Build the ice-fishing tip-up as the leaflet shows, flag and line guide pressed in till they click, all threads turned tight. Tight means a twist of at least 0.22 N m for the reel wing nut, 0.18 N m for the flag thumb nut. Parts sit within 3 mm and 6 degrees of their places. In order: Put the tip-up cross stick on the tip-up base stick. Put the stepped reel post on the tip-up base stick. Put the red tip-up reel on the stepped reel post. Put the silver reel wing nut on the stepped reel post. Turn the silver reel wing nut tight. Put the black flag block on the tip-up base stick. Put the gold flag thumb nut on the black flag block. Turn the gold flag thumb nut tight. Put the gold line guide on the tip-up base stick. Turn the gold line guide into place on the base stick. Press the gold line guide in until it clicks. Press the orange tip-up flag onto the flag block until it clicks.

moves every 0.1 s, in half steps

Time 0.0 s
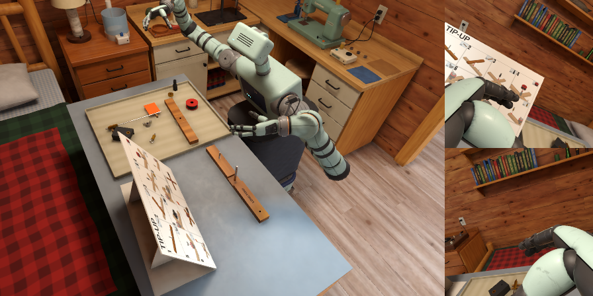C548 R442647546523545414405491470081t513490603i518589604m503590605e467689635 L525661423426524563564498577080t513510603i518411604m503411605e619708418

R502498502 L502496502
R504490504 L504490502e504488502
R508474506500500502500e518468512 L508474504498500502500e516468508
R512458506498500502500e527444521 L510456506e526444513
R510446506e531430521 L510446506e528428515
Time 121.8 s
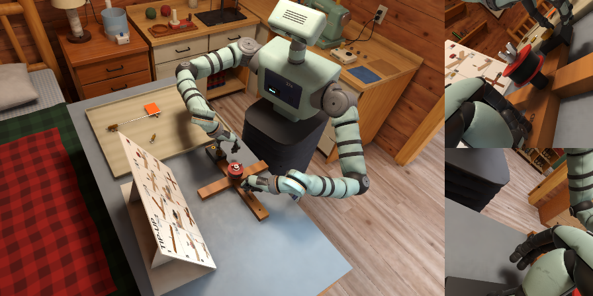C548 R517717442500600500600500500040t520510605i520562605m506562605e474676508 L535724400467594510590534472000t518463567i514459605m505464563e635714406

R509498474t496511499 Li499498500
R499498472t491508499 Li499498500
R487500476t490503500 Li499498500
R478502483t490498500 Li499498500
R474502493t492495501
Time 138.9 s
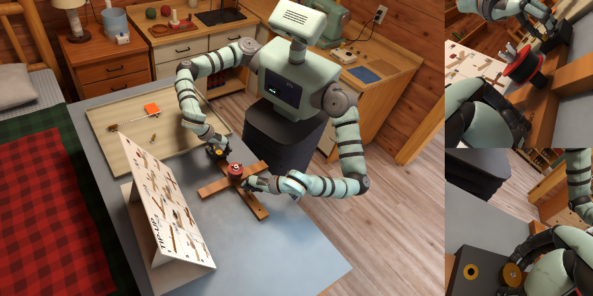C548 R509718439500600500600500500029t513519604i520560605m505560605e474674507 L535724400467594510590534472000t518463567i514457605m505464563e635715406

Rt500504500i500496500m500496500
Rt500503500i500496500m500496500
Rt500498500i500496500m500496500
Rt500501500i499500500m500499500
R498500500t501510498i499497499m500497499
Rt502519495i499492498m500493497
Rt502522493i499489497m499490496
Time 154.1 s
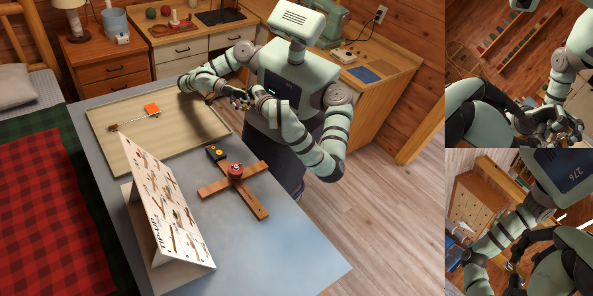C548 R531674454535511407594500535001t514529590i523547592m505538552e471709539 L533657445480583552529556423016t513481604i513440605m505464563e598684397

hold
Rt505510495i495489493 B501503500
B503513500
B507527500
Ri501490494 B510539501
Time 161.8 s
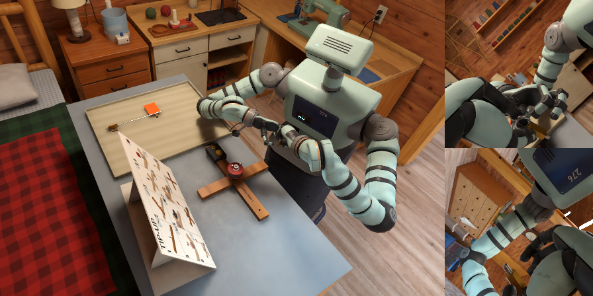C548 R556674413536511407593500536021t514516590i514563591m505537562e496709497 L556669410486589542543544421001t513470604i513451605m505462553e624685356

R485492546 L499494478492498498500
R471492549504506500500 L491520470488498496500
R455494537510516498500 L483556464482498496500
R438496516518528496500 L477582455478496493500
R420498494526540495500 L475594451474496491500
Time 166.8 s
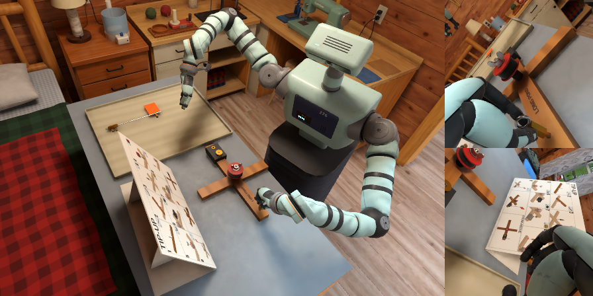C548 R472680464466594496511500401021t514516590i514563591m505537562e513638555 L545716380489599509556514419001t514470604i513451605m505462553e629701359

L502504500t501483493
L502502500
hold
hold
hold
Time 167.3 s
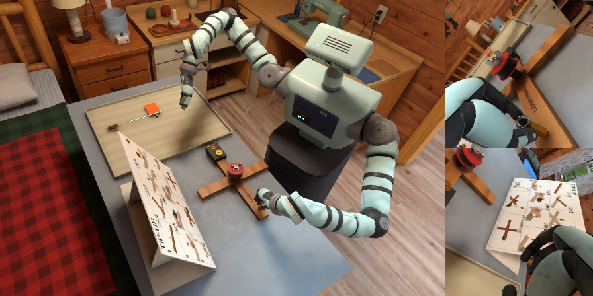C548 R472680464466594496511500401021t514516590i514563591m505537562e513638555 L545717380488599510556514418001t514470604i513451605m505462553e629702359

L502500502
L502504502t501481492i503519492
L504506500t501480491i503520491
L504508500i502520491
L502508500t503481492
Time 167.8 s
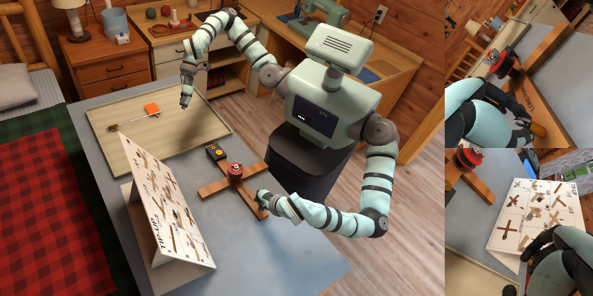C548 R472680464466594496511500401021t514516590i514563591m505537562e513638555 L545719381488599510556515418000t510468603i517451605m505462553e629703360

L502508498t506481492
R502498500 Li501520491
Lt504486494i502516492
Li502514493
L504496502t502506503i499495502m500501509
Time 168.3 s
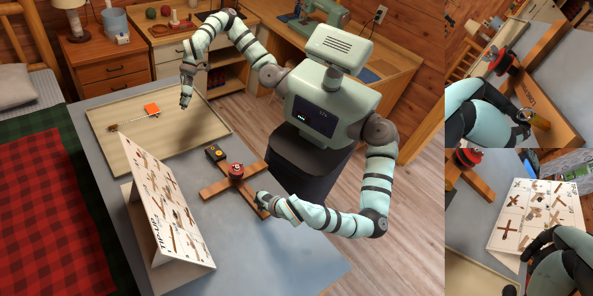C548 R472680464466594496511500401021t514516590i514563591m505537562e513638555 L545720380488599510556515418000t510463602i514458603m505462553e629704360

Lt503502503i500498503
Lm500501508
Lt501500501i500501500m500500503
Lt501509500i499492499
Lt500515500i498485500
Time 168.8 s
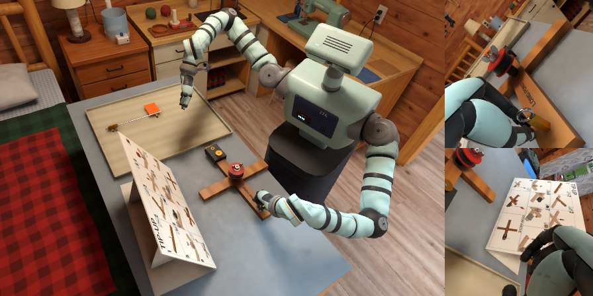C548 R472680464466594496511500401021t514516590i514563591m505537562e513638555 L545720380488599510556514418000t513469605i514453606m505464562e629704360

hold
Li499491500
Li500497499
hold
hold
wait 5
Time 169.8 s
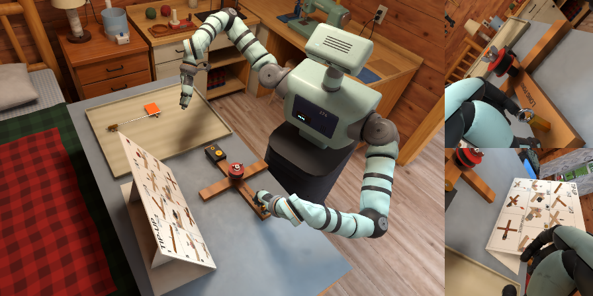C548 R472680464466594496511500401021t514516590i514563591m505537562e513638555 L545720380488599510556514418016t512481605i513440605m505463562e629704360

L506496502496502498500
L508494504494504494500
L510492504492506490500
L510492504490508488500
L510494506490508488500
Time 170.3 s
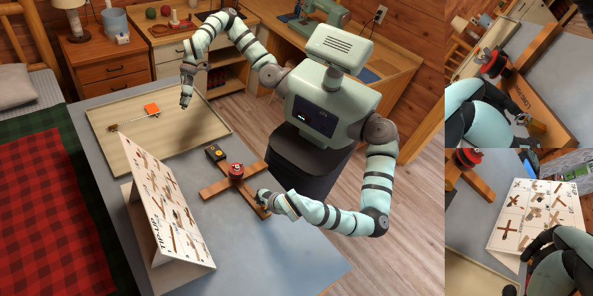C548 R472680464466594496511500401021t514516590i514563591m505537562e513638555 L547720381496600504553506415016t512481605i513440605m505463562e627700359

L508494504492506492500
L506494502
hold
L504496500500500500500
hold
L502498502t500498500
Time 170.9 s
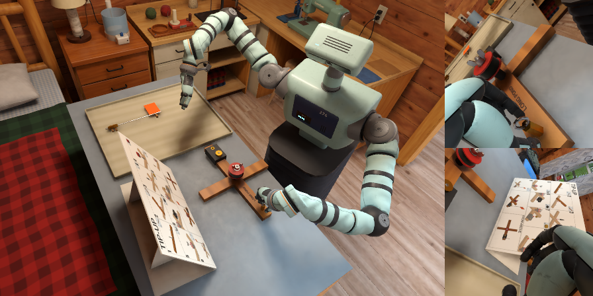C548 R472680464466594496511500401021t514516590i514563591m505537562e513638555 L548719381500600500551500414016t512481605i513440605m505463562e626697358

Lt500494500i500504500
hold
Lt500495500i500504500
Lt500495500i500505500
Lt500495500
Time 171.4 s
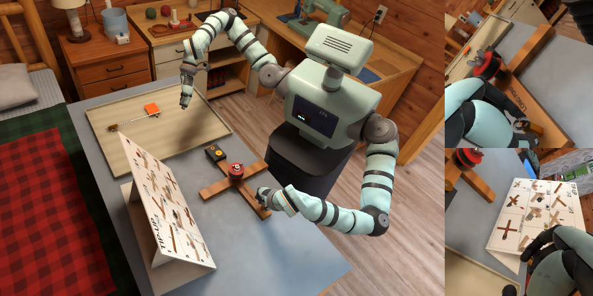C548 R472680464466594496511500401021t514516590i514563591m505537562e513638555 L548719382500600500551500414007t513474605i513445605m505464562e626697358

Lt500495500i500505500
Lt500495500i500505500
Lt500495500i501505500
Lt501495498i501505498
L504498500t501489496i502510496m500500498
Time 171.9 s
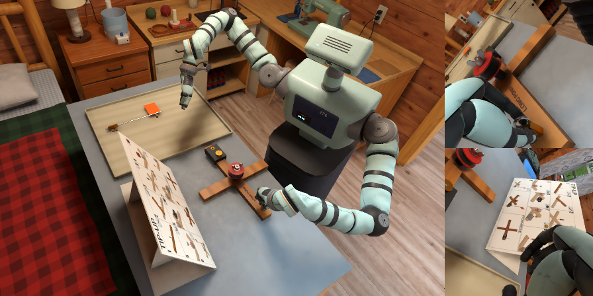C548 R472680464466594496511500401021t514516590i514563591m505537562e513638555 L548719382500600500551501414001t513470605i513449606m505464562e626697358

Lt502482492i503516493m500500497
hold
Li502517493m500500497
Lm500500497
hold
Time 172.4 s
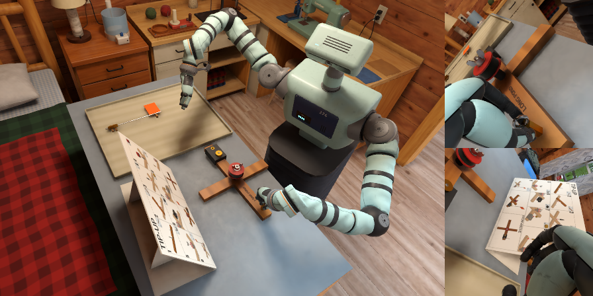C548 R472680464466594496511500401021t514516590i514563591m505537562e513638555 L548719382500600500551501414000t513469604i513450605m505463558e626697358

hold
Lm500500497
hold
hold
Lm500500498
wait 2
Lt501489496i502511496
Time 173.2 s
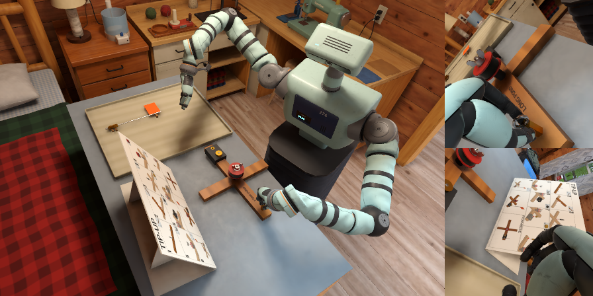C548 R472680464466594496511500401021t514516590i514563591m505537562e513638555 L548719382500600500551501414000t513469604i513450605m506463553e627697358

Lt500497499i500503499
Lt500501500i500499500m500500501
Lt500501500i500499500
Lt500502500i500498500
Lt500502500i500498500
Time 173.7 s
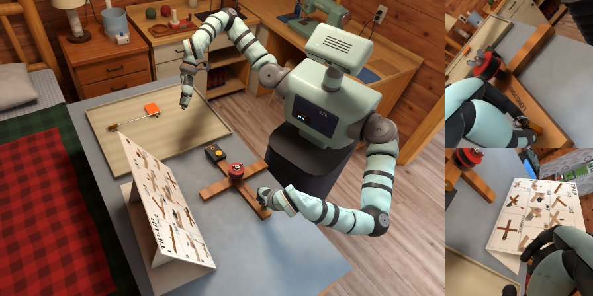C548 R472680464466594496511500401021t514516590i514563591m505537562e513638555 L548719382500600500551501414003t512471604i513447605m506463554e626697358

Lt500503500i500498500
Lt501504500m500500502
Lm500499503
Lt500502500m500500503
Lt500501500
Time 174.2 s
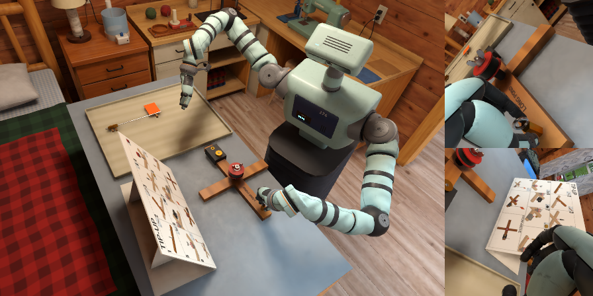C548 R472680464466594496511500401021t514516590i514563591m505537562e513638555 L548719382500600500551501414008t513475604i513445605m506463557e626697358

L504496502500504500500m500500502
L504496502500506500500t500501500
L504498502500508500500m500500502
L504498504500508500500
L504496502m500500502
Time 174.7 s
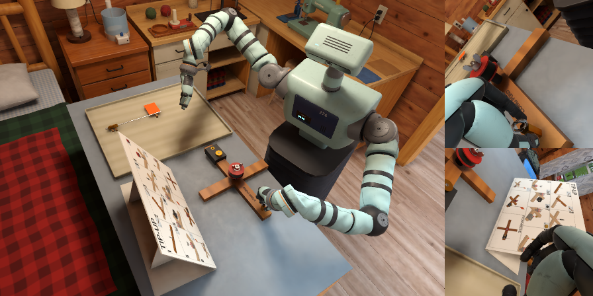C548 R472680464466594496511500401021t514516590i514563591m505537562e513638555 L548719382500600500545500411009t513476604i513445605m506463559e626697358

hold
Lm500500502
hold
Lt500497500i500504500m499500502
Lt500496500i500505500
Lt500496500i500505500
Lt500496500i501505500
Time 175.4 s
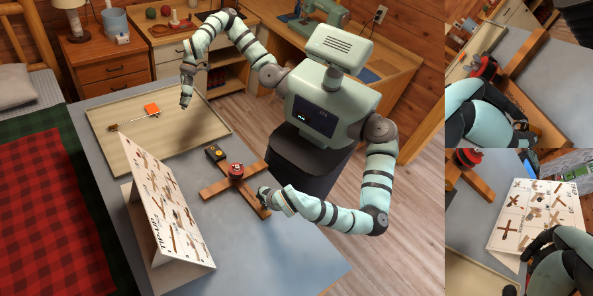C548 R472680464466594496511500401021t514516590i514563591m505537562e513638555 L548719382500600500545500411004t513473604i513449606m505463562e626697358

Lt500496500i501505500
Lt500497499i501504499
Lt501491497i502510496m500500498
Lt502484494i503516493m501500497
Lt502483494
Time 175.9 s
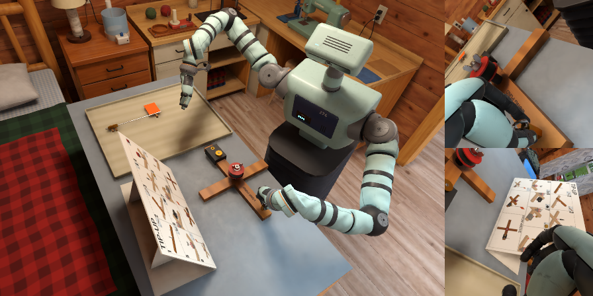C548 R472680464466594496511500401021t514516590i514563591m505537562e513638555 L548719382500600500545500411001t513471604i516452605m505463560e626697358

Lt502483494i502517493m500500497
Lm500500497
Lt504484494
Lt507485494i493515492m500500497
Lt505489496i492510495
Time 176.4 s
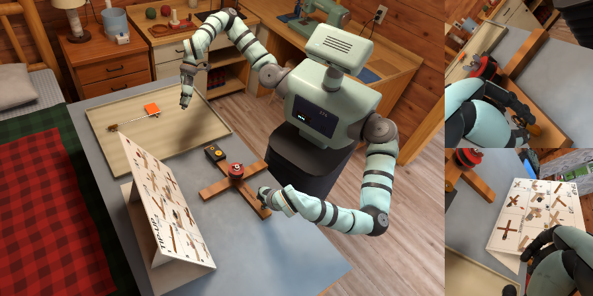C548 R472680464466594496511500401021t514516590i514563591m505537562e513638555 L548719382500600501545500411000t507466602i519456605m505463556e626697358

L502496500500496500500t506494498i493506497m500500498
L502496500500488500500t507496500i498505498m500500498
L502498500500484500500i501506498m500500498
L502498500500486500500m500499498
L504498500500490500500t502493498
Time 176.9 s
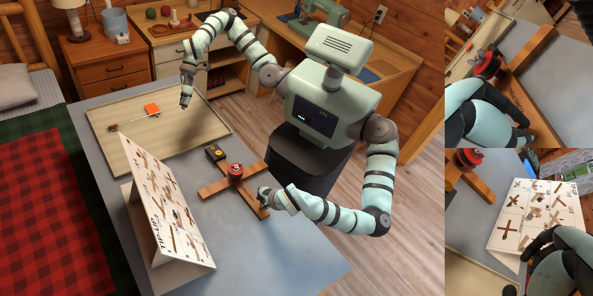C548 R472680464466594496511500401021t514516590i514563591m505537562e513638555 L548719382500600500555500416000t511469604i514454605m505462553e627697358

L504498500500494500500
Lt500493498i501507498
hold
hold
Lt501495498i501505498
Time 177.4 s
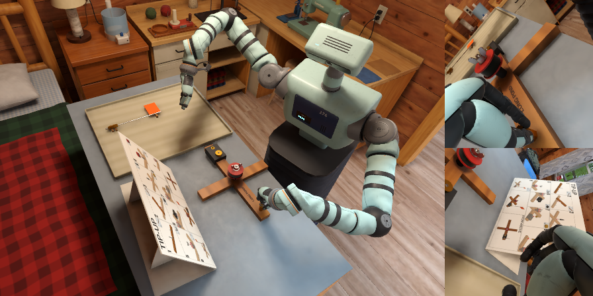C548 R472680464466594496511500401021t514516590i514563591m505537562e513638555 L548719382500600501556500417000t509469604i514454605m505462553e628697358

Lt500499500i500501500
Lt501501500i500499500
Lt501502500i500498500
Lt501502500i500498500
Lt500503500i499497500
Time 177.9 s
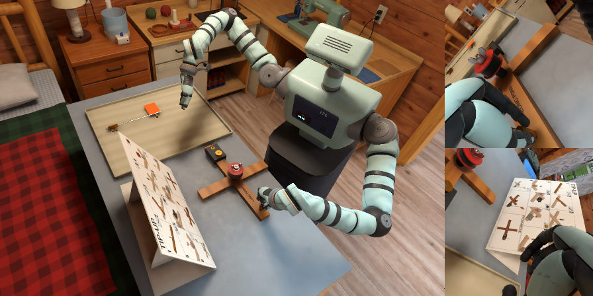C548 R472680464466594496511500401021t514516590i514563591m505537562e513638555 L548719382500600501556500417001t510471604i514452605m505462553e628697358

Lt501506500i499493500m500500502
Lt502511500i499488500m500502503
Li499489500m500503505
Lm500500504
Lt501503500i500496500m500500505
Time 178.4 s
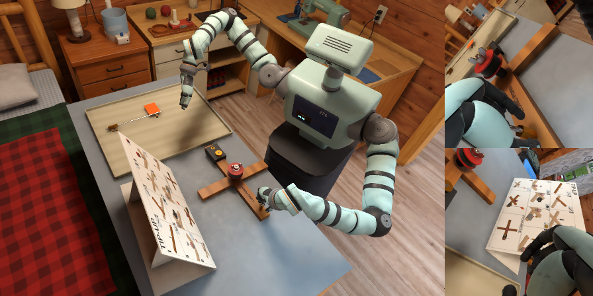C548 R472680464466594496511500401021t514516590i514563591m505537562e513638555 L548719382500600501556500417017t512482604i513440605m505464558e628697358

Lm500499505
hold
hold
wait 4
L500496500
L498496498
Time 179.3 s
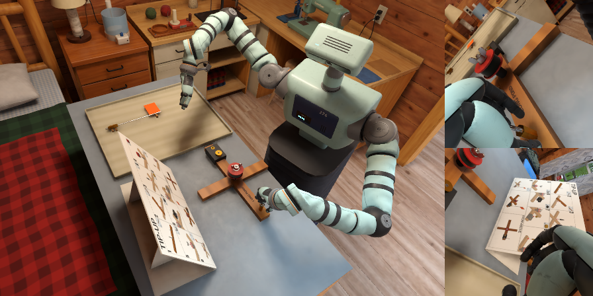C548 R472680464466594496511500401021t514516590i514563591m505537562e513638555 L548719382500600501556500417019t512483604i513438605m505463562e628697358

L496496498498502502500
L494496498
L496498498500502500500
L500498498
hold
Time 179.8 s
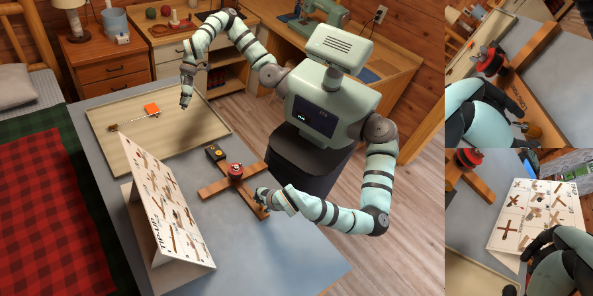C548 R472680464466594496511500401021t514516590i514563591m505537562e513638555 L547719381500600500555500416019t512483604i513438605m505463562e626697358

L502496500
hold
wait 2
L502498500500508502500t501495500i500505500
L502496500500516502500
L502496500500524500500t500496500
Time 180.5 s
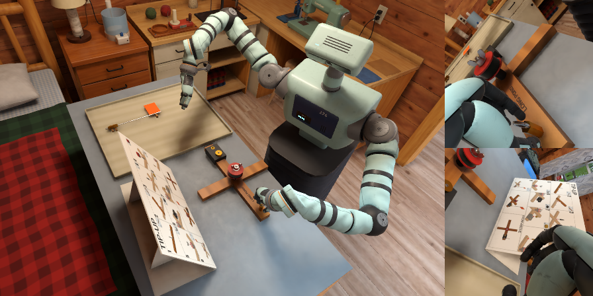C548 R472680464466594496511500401021t514516590i514563591m505537562e513638555 L546719381499600500548500412013t513479604i513442605m505463562e625697358

L502498502500530500500t500496499i500504499
L502498500498534500500t500500501i500501500
L504496500498534500500t500497499i500504499
L504496502500534500500t501491498i501510498m500500498
L502496500500534500500t500501500i500499500m499500500
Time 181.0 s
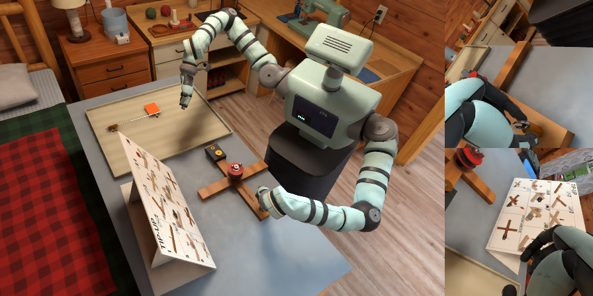C548 R472680464466594496511500401021t514516590i514563591m505537562e513638555 L546719381499600500520500402007t513475603i513447604m505463562e619693360

L502498500500534500500m500500501
L502498500500534500500i499494501m500500501
L502498500498534500500
L502496502498534500500i500499500
L504496500500528500500
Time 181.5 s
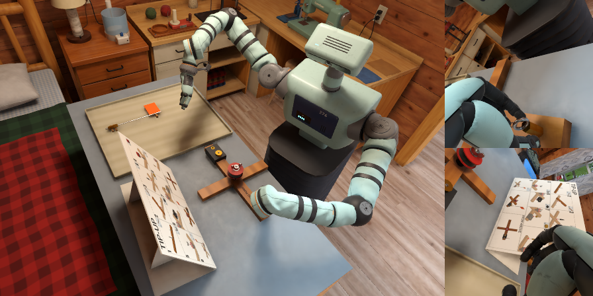C548 R472680464466594496511500401021t514516590i514563591m505537562e513638555 L546719381499600500484500401012t513478604i513443605m505463562e611689362

L504496500500518500500
L504496500500510500500
hold
hold
L502498502t500498500i500501500
Lt500495500i500503500
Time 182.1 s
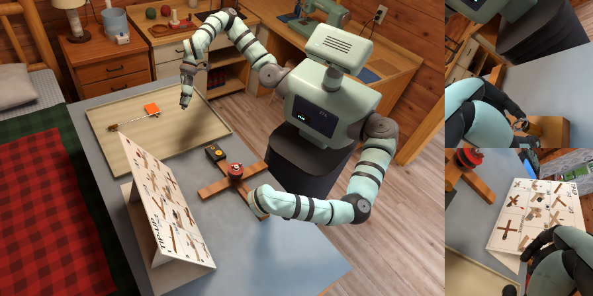C548 R472680464466594496511500401021t514516590i514563591m505537562e513638555 L546719381500600500478500403012t513478604i513443605m505463562e609687363

hold
Lt500496500i500503500
Lt500496500i500503500
Li500503500
Lt500496500i500503500
